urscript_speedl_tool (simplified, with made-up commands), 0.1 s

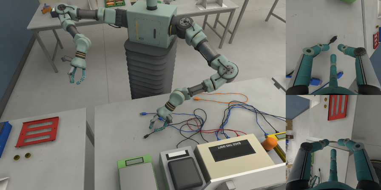R -452 710 756, -29 67 -68, 26 74 62, 27, tips 0 -21 146, 19 11 147, -18 11 147. L 32 877 520, -59 70 -39, -59 -71 -38, 27, tips 0 22 147, 18 -10 146, -19 -11 146. Base. Camera 934, -3 75 66, 100 4 0

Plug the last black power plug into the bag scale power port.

right: speedl(in_tool([0.000, 0.000, 0.000, 0.00, 0.00, 0.00]), a=5)
right: rq_move(207)
right: set_thumb([0.000, 0.000, 0.000])
right: set_index([0.000, 0.000, 0.000])
right: set_middle([0.000, 0.000, 0.000])
left: speedl(in_tool([0.007, 0.027, 0.071, 0.00, 0.00, 0.00]), a=5)
left: rq_move(207)
left: set_thumb([0.000, 0.000, 0.000])
left: set_index([0.000, 0.000, 0.000])
left: set_middle([0.000, 0.000, 0.000])
set_base([0.000, 0.000, 0.00])
